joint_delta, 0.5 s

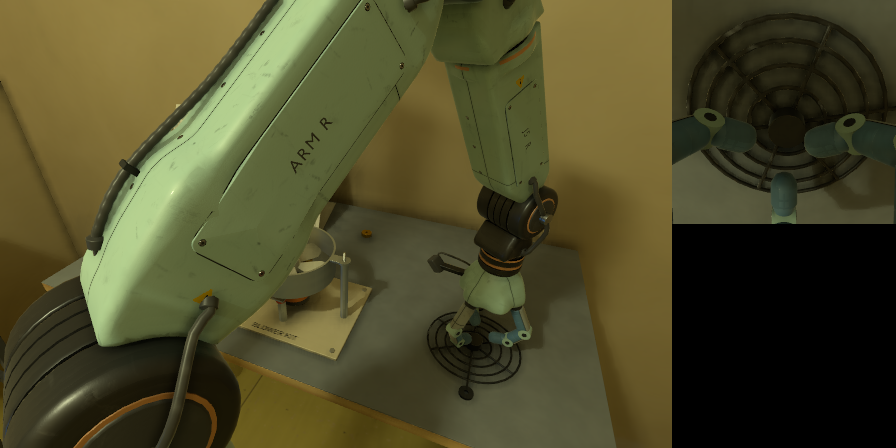R joints 30 34 110 8 29 2, 388 -232 29, 0 1 -100, 78 -62 0, 34, tips 0 -28 132, 20 12 131, -20 12 131. Torso joints 280. Base. Camera -113 -190 526, 78 34 -53, 39 -92 0

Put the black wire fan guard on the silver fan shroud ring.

R495511497501492512506t500500500i504503502m496502502 B500500500
